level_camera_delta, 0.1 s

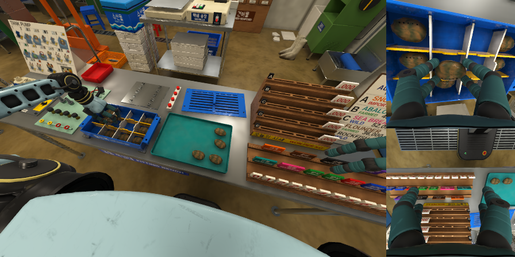R 359 260 70, 0 100 0, -97 0 25, 112, tips 19 -66 131, 19 66 131, -19 66 131, -19 -66 131. L -400 506 382, 19 98 4, 97 -19 -16, 40, tips 19 28 131, 19 -28 131, -19 -28 131, -19 29 131. Base. Camera 573, 0 84 54, 100 0 0

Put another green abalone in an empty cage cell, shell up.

R500500500500500500500t500500500i500500500m500500500r500500500 L500500500500500500499i500500500 B500500500
